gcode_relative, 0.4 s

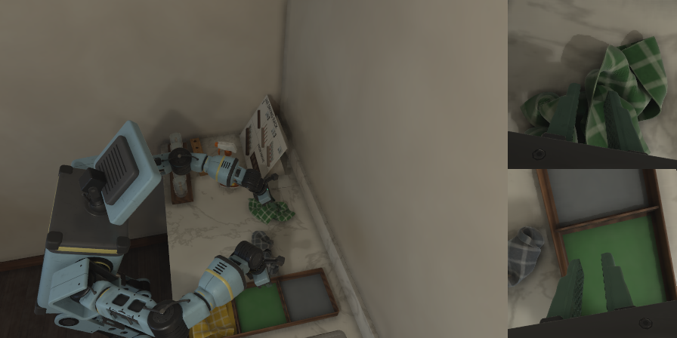R 637 -291 153, 34 0 -94, 0 -100 0, 20. L 775 138 43, 50 -1 -87, -3 -100 0, 26. Base. Camera 432 -929 1396, 16 68 -71, 98 -22 1

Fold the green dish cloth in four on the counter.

T2 G91 G1 X0.9 Y0.1 Z-1.0 A0.0 B0.0 C0.0 S17.2
